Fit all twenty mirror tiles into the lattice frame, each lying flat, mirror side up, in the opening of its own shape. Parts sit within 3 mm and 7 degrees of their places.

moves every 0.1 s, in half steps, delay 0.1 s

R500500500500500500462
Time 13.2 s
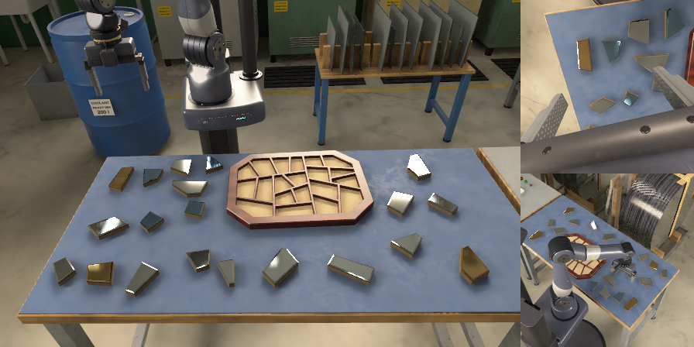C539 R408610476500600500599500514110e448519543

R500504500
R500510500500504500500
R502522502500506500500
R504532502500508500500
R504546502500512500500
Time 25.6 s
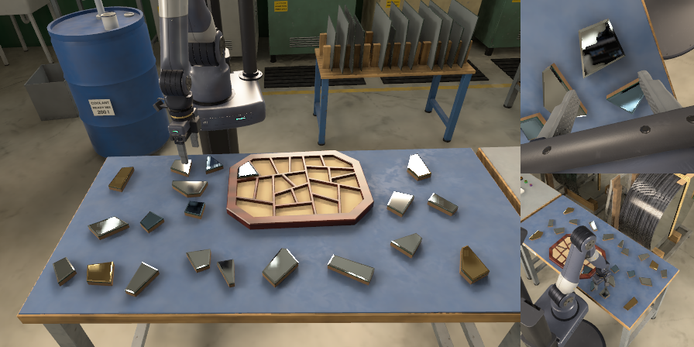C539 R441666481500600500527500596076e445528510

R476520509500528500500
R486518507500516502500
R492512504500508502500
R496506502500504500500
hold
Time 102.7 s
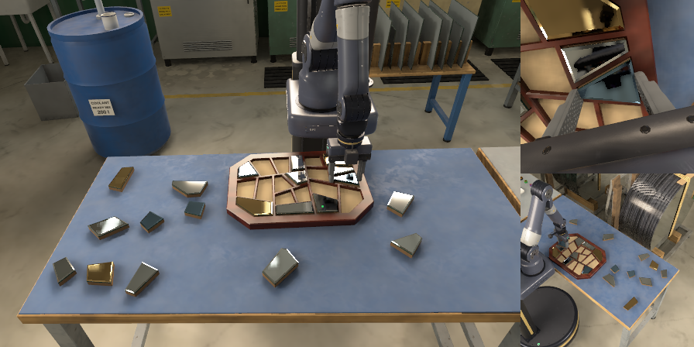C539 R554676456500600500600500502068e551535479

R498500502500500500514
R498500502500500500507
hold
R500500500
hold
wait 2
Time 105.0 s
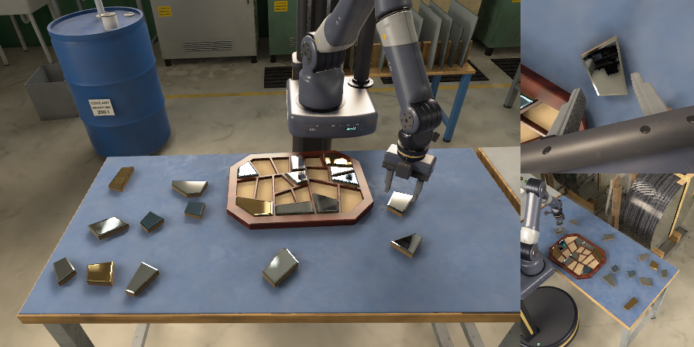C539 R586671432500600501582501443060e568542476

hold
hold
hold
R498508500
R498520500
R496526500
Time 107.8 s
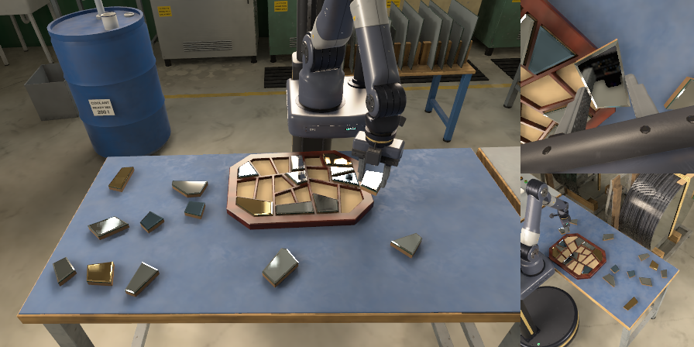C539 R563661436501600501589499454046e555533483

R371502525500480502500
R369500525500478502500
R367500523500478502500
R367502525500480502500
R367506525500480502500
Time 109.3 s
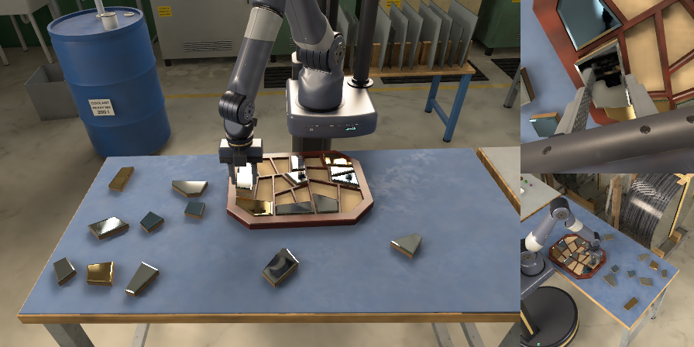C539 R483669449500600500600500496046e510539486

R500500500
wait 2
R502506500
R504514498
R502518498
R500520500
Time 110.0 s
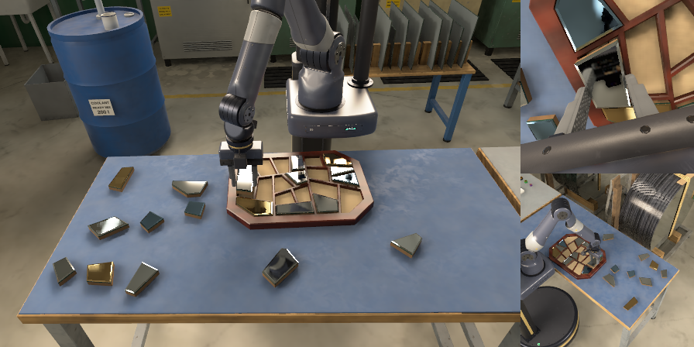C539 R484671449500600501600500496046e509540484

R500516502
R502510500
R502508498
hold
R500506500
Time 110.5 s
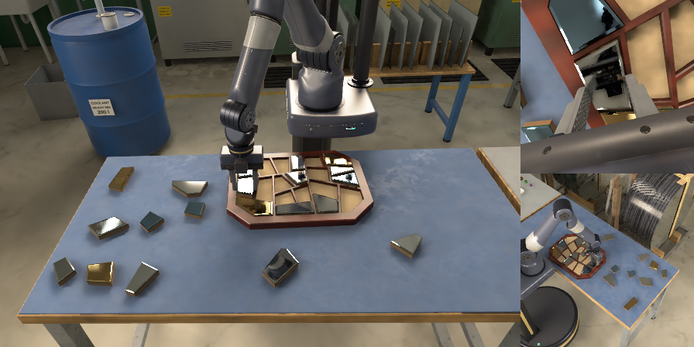C539 R484674449500600501600500496047e508542482

hold
hold
hold
R502504502500500500514
R502500504500500500507
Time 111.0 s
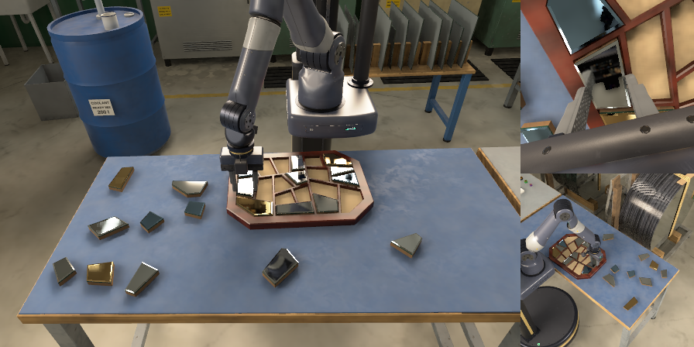C539 R484675449500600501600500496047e508543482

hold
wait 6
R502498502
hold
hold
hold
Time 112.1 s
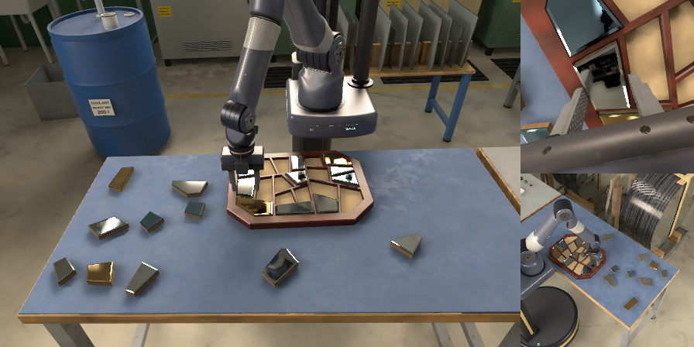C539 R484675449500600501600500496054e508542482

R500486500
R498472500500502500516
R492466502500510502500
R484466505500518500500
R472468505500532500500
R462474508500544500500
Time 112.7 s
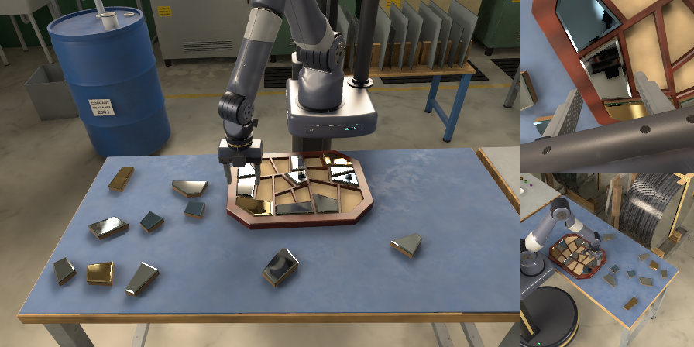C539 R482669450500600501599500489070e510539486

R452486510500554500500
R440494511500564500500
R436498511500568500500
R438500509500568500500
R438500509500566500500
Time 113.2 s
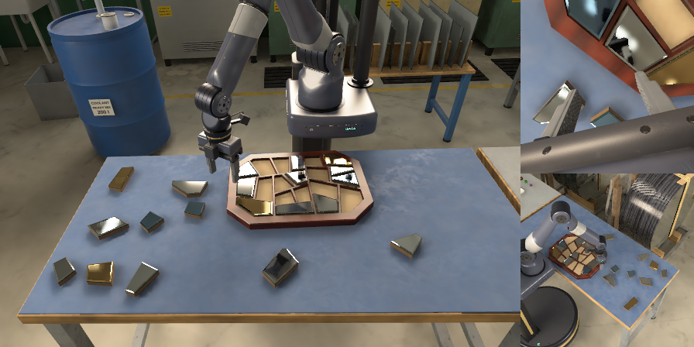C539 R468665452500600501580500440070e504540490

R438500509500568502500
R438504509500568502500
R440508511500566500500
R448508511500558500500
R456508508500550502500
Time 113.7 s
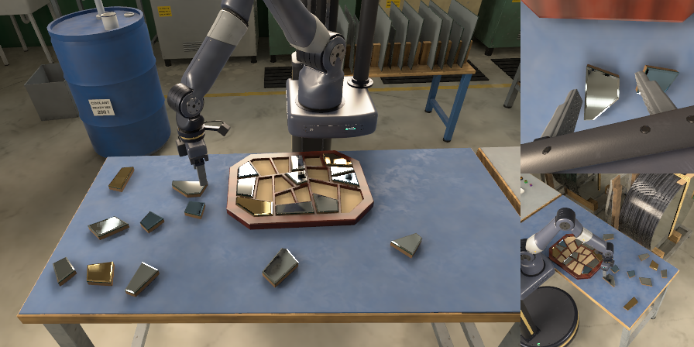C539 R451666454501600500527500404070e495545491

R468512506500538502500
R478518505500528500500
R486516503500518500500
R492514502500510500500
hold
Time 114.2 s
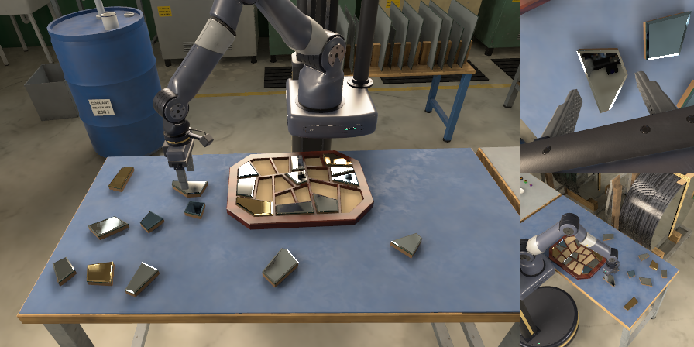C539 R443670456501600501494501400070e489550491

hold
hold
hold
R500510500
R500520500
R502526500
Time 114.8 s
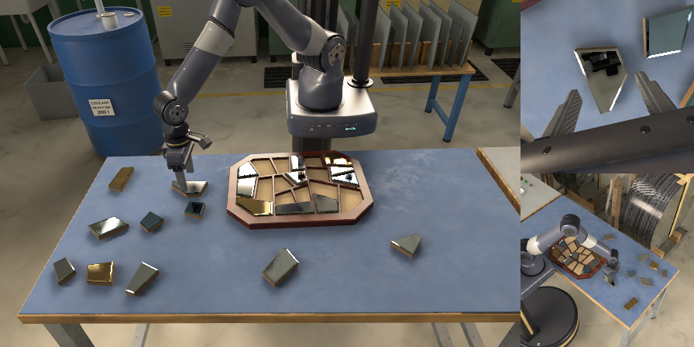C539 R442672456501600501492501400070e488551490

R502524500
R500520500
R500514500
hold
hold
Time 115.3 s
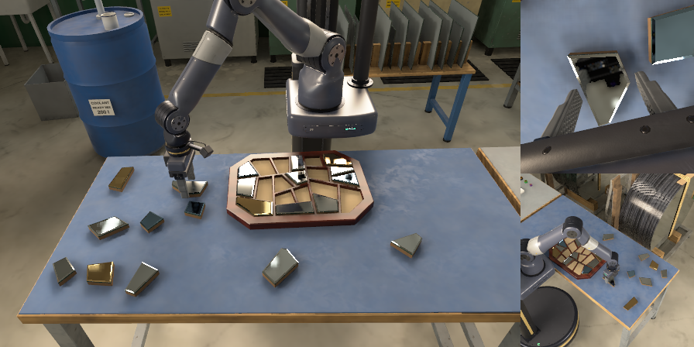C539 R442678456501600501492501400070e486555488

R502500502500500502478
hold
R500498500
hold
hold
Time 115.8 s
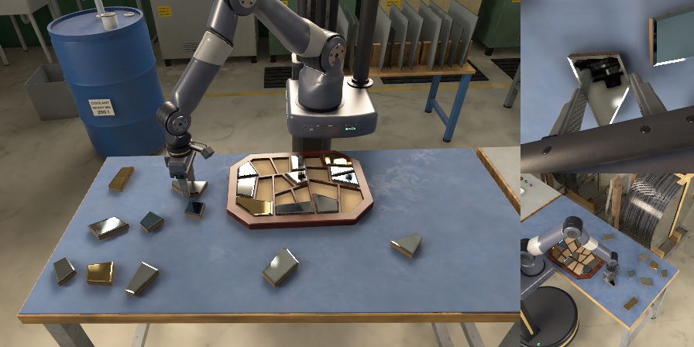C539 R442678456500600501492501400057e486555488

hold
R502484502
R504468500
R518442497498494500500
R536424496500486498500
R560428493500478500500
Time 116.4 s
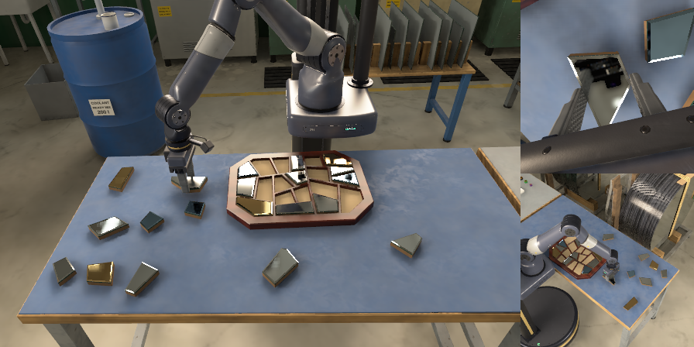C539 R443672455500600500494500400057e489550490

R583448488500470500500
R605474483500460500500
R619490482502454498500
R629498481502452498500
R629500483500452498500
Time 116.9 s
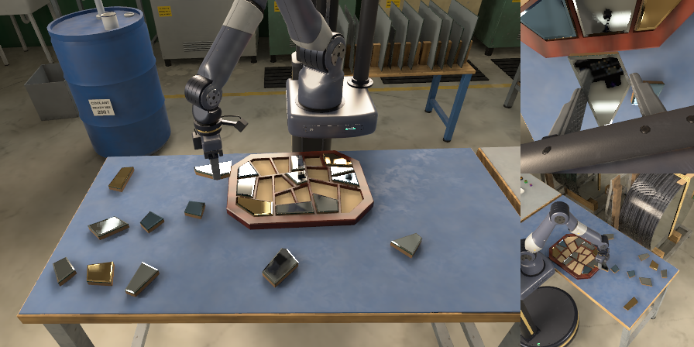C539 R467660451500600501526501403057e506537491

R627500483498452498500
R625500482500452500500
R627500479500450500500
R627502477500450498500
R627504477500452498500
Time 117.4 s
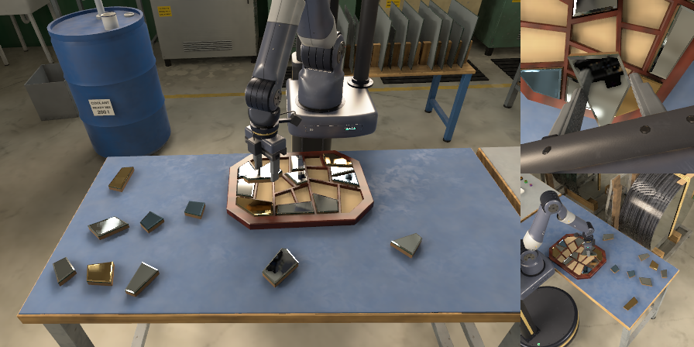C539 R502660446499600501566501425057e524532489

R627506477500452498500
R627508477500452498500
R625512480500452498500
R613510482500458498500
R593510487500464498500
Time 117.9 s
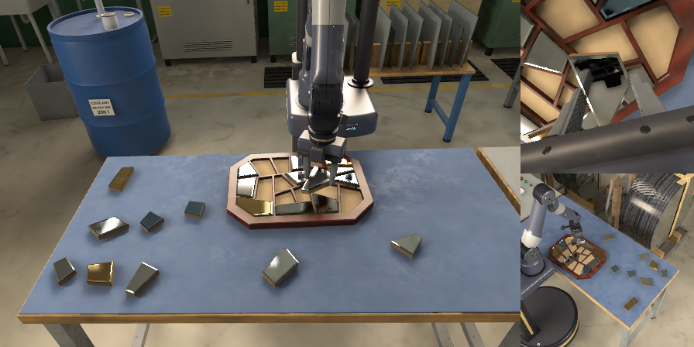C539 R537662440499600501593501463057e541532484

R572520490500472498500
R552530489500480498500
R532528490498488498500
R516520497498494500500
R506508500500498500500
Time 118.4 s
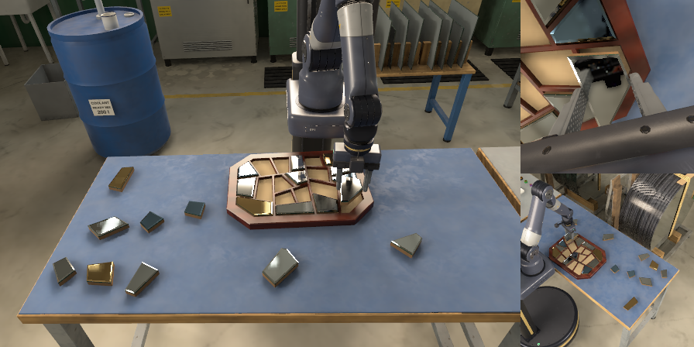C539 R555668437500600501599500486057e551536478

hold
hold
R498500502
hold
R498506502500498500500
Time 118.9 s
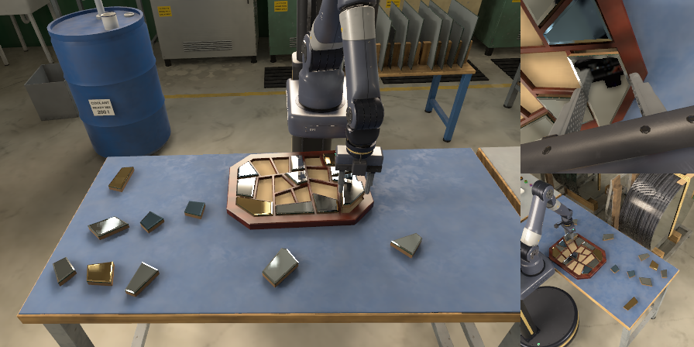C539 R556670437500600501599500487057e551537477

R496514502
R496520502
R498520502
R498516500
R498510500
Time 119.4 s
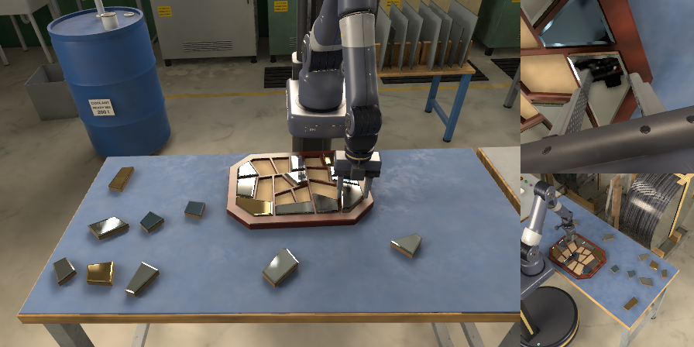C539 R556674437500600501599501488057e552539474

R498504500
hold
hold
R500500502500500500514
R500500502500500500507
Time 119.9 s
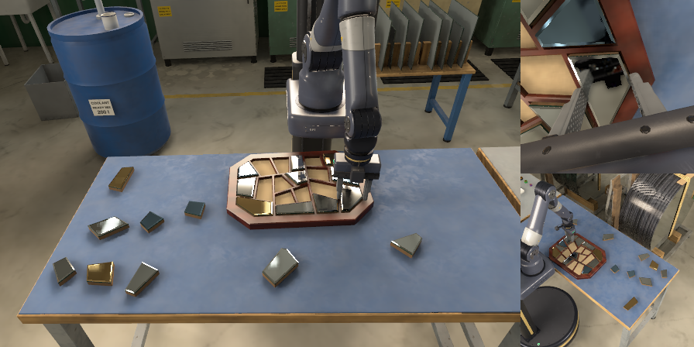C539 R556675437499600501599501487058e552540473

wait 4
R498498500
hold
R496498500
hold
hold
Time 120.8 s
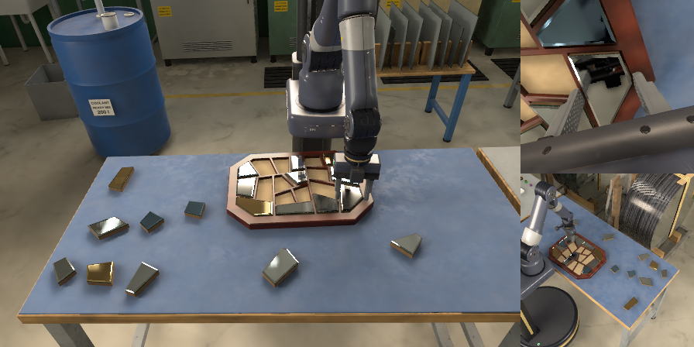C539 R555675437499600501599501488064e551540473

hold
R498486500
R500472498500498500514
R507462488500490500500
R519460473500480500500
R536464452500468500500
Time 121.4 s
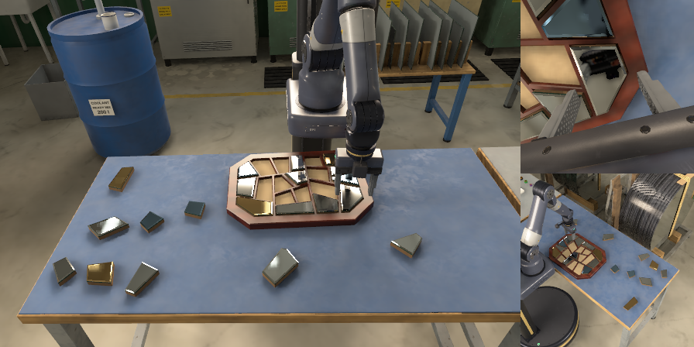C539 R557669435499600501600501493077e551538476

R553474435500454500500
R566486415500442500500
R573498402500434498500
R569508408500438498500
R560514421500448500500
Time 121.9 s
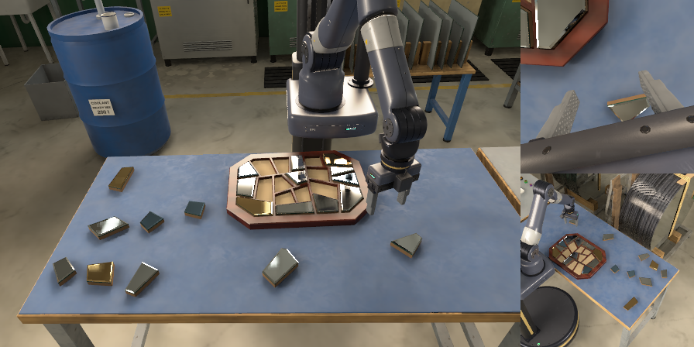C539 R573665413500600501591500542078e559543471

R543518442498462500500
R530520460498472498500
R517518477498482498500
R509514488500490500500
R504506496500496500500
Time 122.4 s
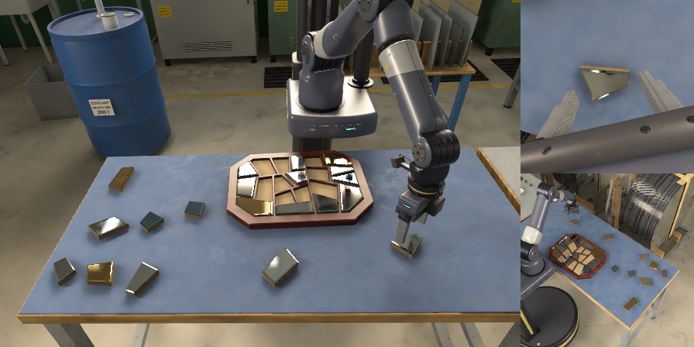C539 R583670400499600500575500567078e565555462

hold
hold
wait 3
R500498504
hold
R498498502
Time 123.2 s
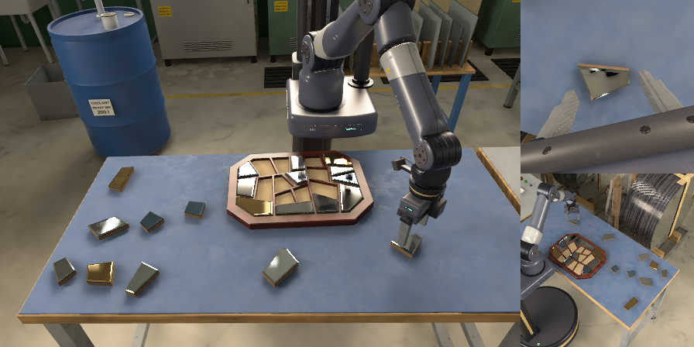C539 R583671400499600500574500567078e566556461

hold
hold
R498510502
R498520502
R498526500
R500524498
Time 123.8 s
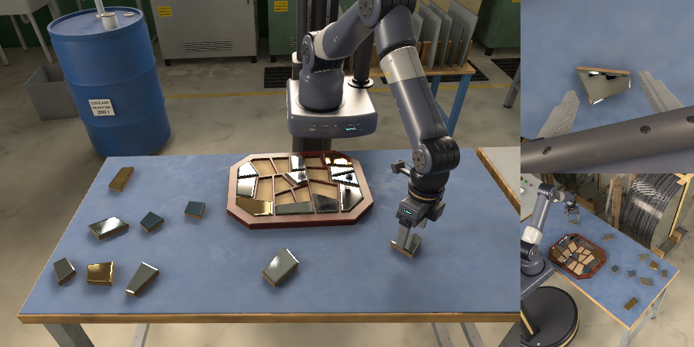C539 R583674400499600501574500567078e566557460

R500520500
R500512502
R498506502
R498502502
hold
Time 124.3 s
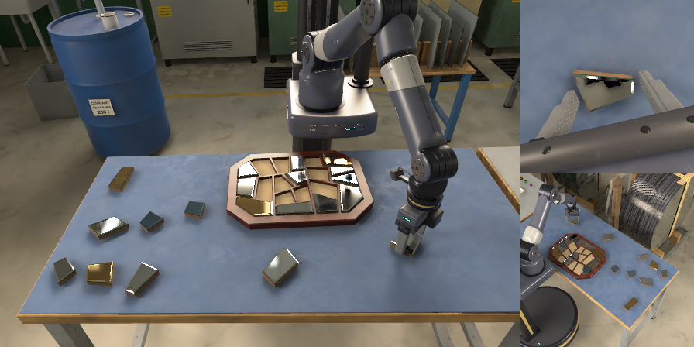C539 R583678400499600500574500567078e566560458

R498498502500500500478
hold
hold
hold
hold
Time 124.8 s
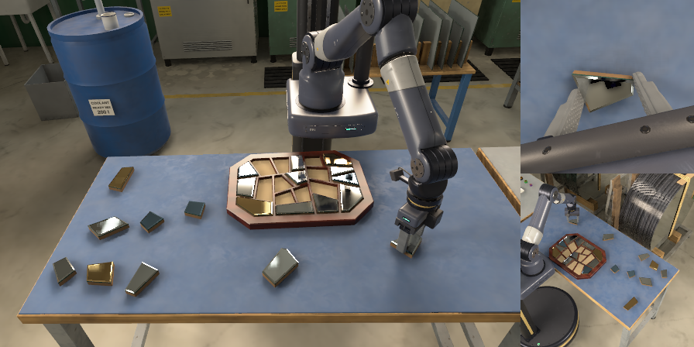C539 R583678400499600501574500567064e566561458

hold
R498486502
R494468504
R483444513500494500500
R467428524500486500500
R444434539500474500500
R423454556500466500500
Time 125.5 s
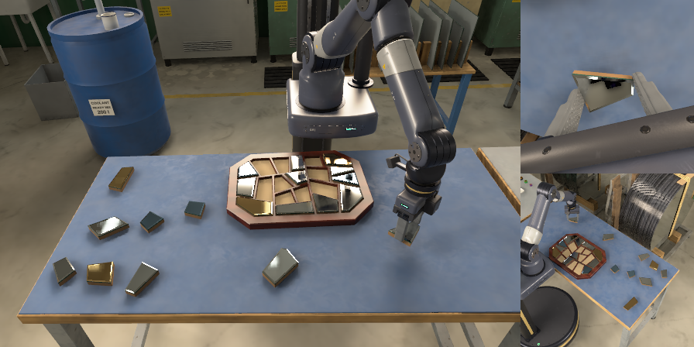C539 R580668402499600500570500571064e563552463

R408476571500458500500
R394490584500452500500
R392498586500450500500
R392500586500448500500
R392502584502448502500
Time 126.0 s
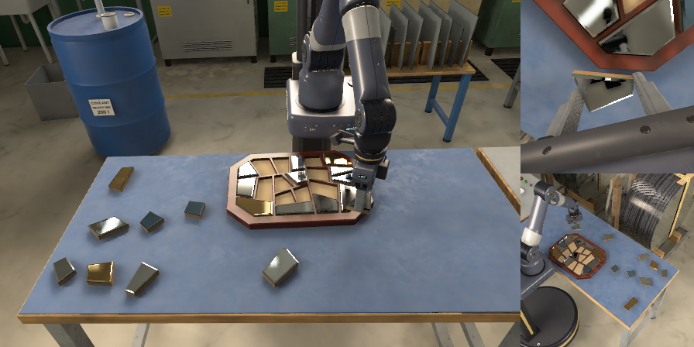C539 R554662421500600499536501593064e549538476

R388506582500448502500
R390510580500448502500
R394512580500448502500
R404508573500454502500
R415508564500462502500
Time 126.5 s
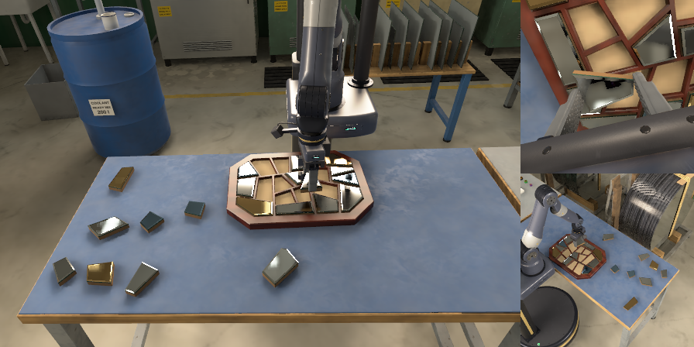C539 R525664444500600499487501599064e534532485

R436516549502470502500
R456526534502478500500
R473524519500486500500
R485518511
R492510504500498502500
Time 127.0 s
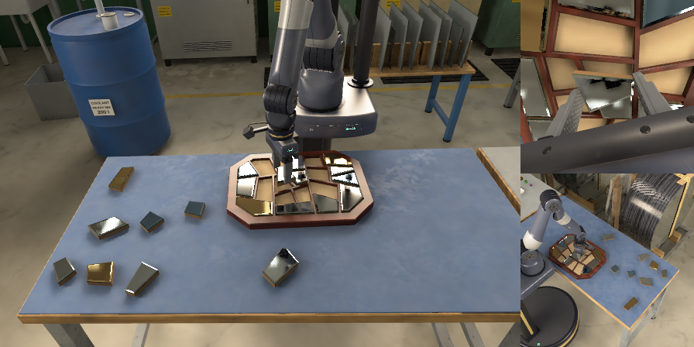C539 R509669456500600500463501593064e524533487

hold
hold
hold
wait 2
R502500500
hold
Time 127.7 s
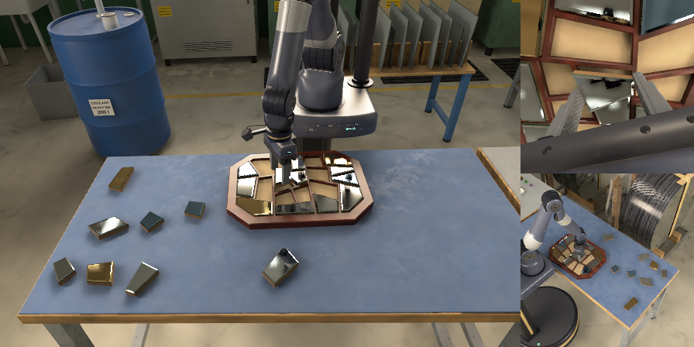C539 R508670456500600500462500592064e523533486

hold
hold
R500506502
R498514502
R498520500
R500518500
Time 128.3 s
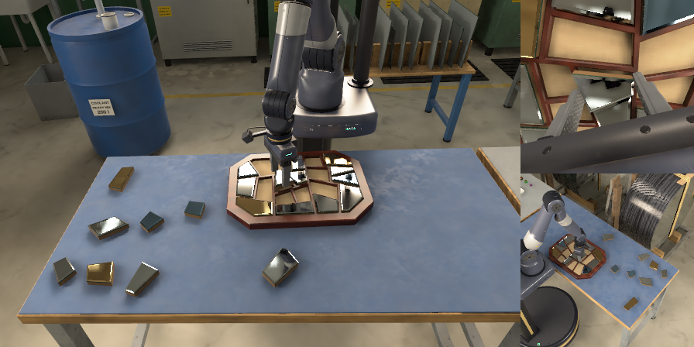C539 R508672456500600500462500592064e522534485

R500514500
R500510500
R500506502
hold
hold
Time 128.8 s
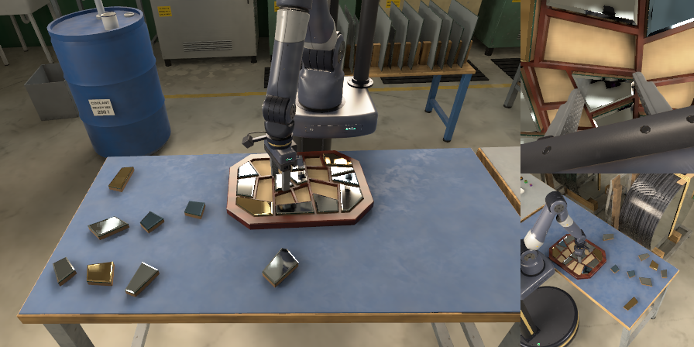C539 R509675456499600500462500592064e521537482

R500500502500500500514
R500500502500500500507
hold
R500500500
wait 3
R498486502
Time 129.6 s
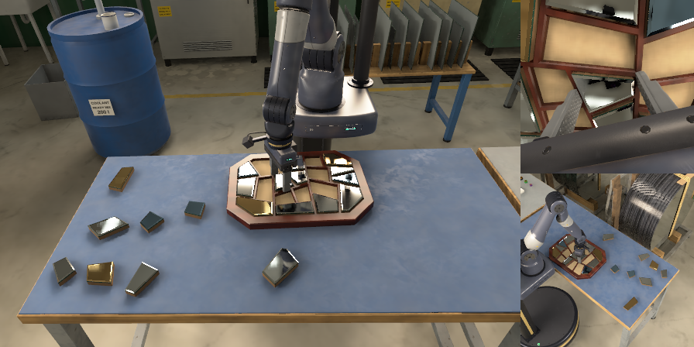C539 R509676456499600500462500592071e521537482

R496470500500500500489
R482456495500506500500
R463450488500512500500
R441454479500522500500
R418466470500530500500
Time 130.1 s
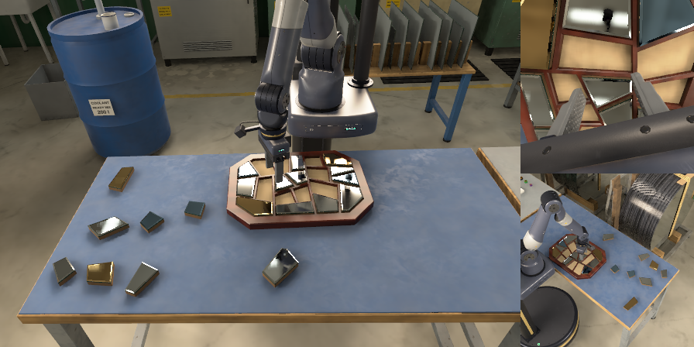C539 R503666454499600500468500595060e522532488

R396484461500538500500
R378496456500544500500
R372502457500546500500
R368502457500546500500
R371502455500546500500
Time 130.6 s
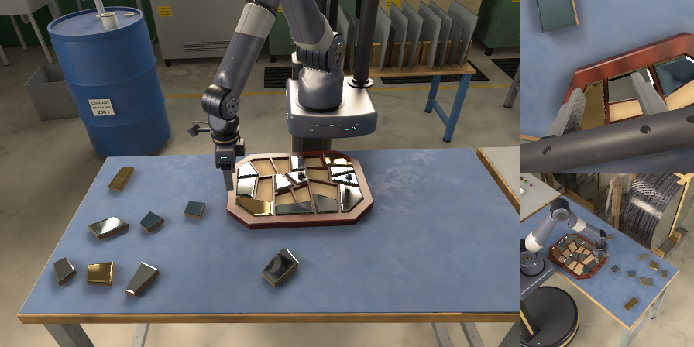C539 R472663443500600500507500600060e509539487

R371502455500546502500
R370506457500546502500
R370510459500546502500
R384512462498540502500
R400512467498534502500
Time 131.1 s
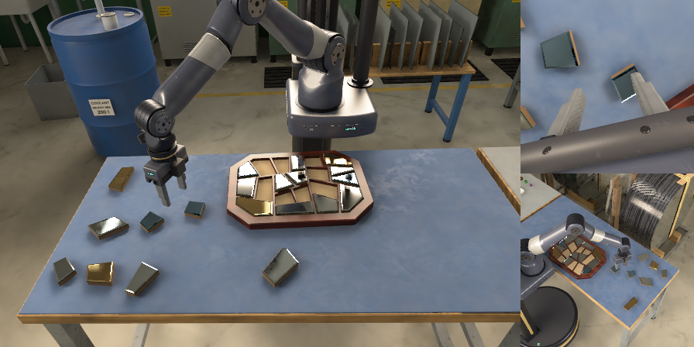C539 R436664431500600501548499588060e490558480

R425518476500526502500
R447526483500518502500
R467524490498512502500
R482516495
R494506498
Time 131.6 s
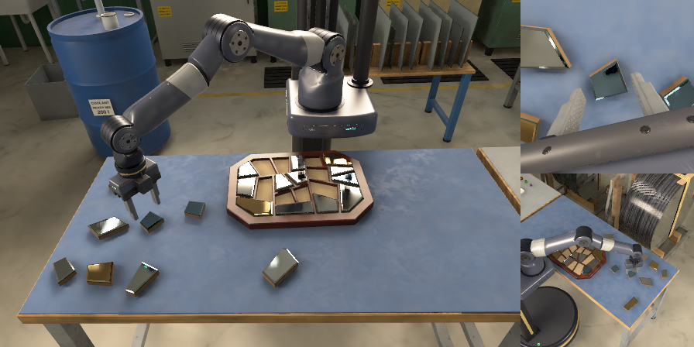C539 R420670426500600500564500577060e479578476

R500502500500500500500
hold
hold
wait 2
R502496502
R504496502
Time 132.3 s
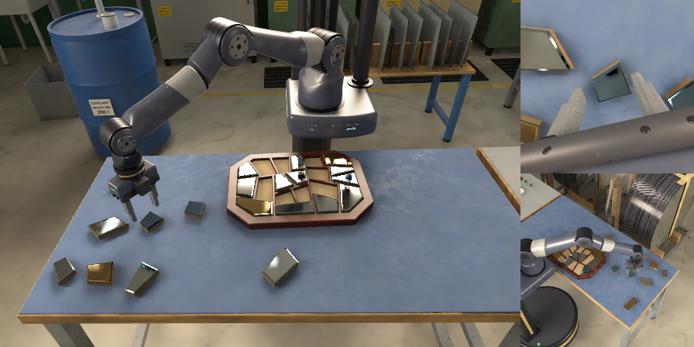C539 R419671425500600500564500577060e479580476

hold
hold
hold
R502508502
R504518500
R504526500
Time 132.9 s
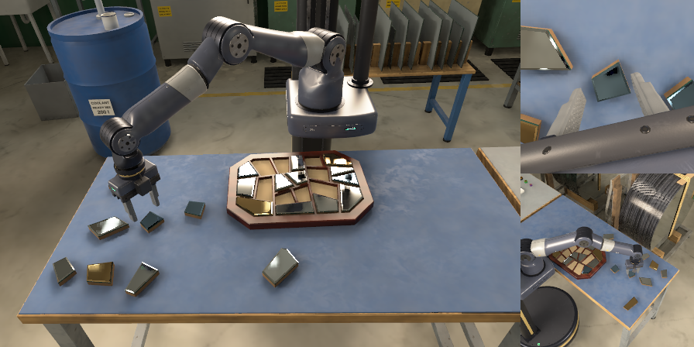C539 R420672425500600500564500577060e479580476

R502526502
R502522502
R502514502
hold
hold
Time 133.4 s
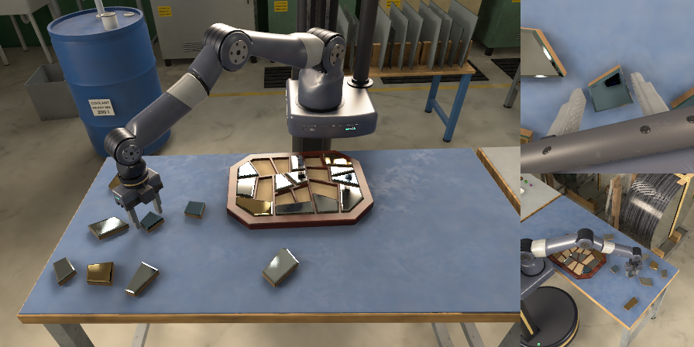C539 R420678425500600500564500577060e478583475

R500498502500502500478
hold
hold
hold
hold
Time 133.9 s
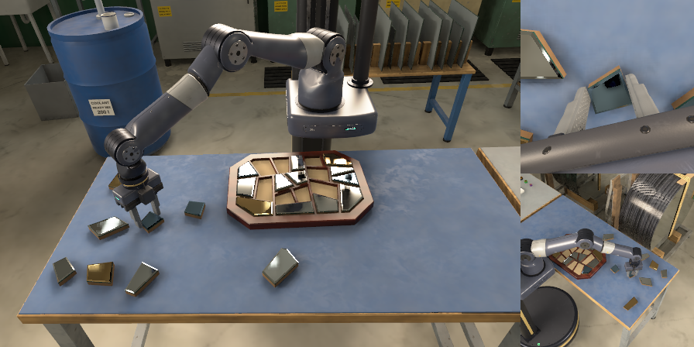C539 R420678425500600500565500576047e478583475

hold
R502486500
R504468502
R518444505500504500500
R538430508500508500500
R565436513500514500500
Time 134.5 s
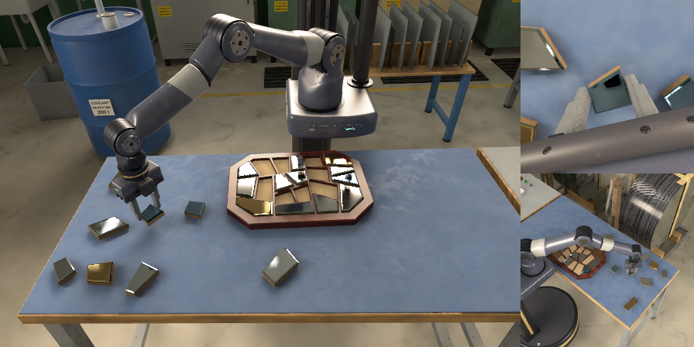C539 R422670426500600500566500575047e480578476

R589452517500520500500
R613470520500528500500
R629486525500532500500
R634496527500532498500
R634498527500532498500
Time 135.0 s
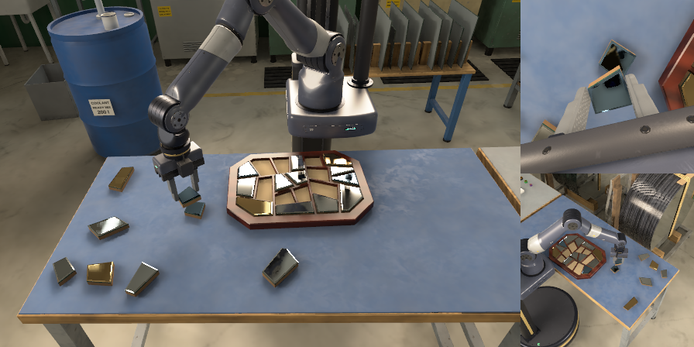C539 R451661431499600500582501557047e495553480

R635500525502532498500
R639502525502532498500
R637508525500532500500
R631514525500532500500
R615514522500530498500
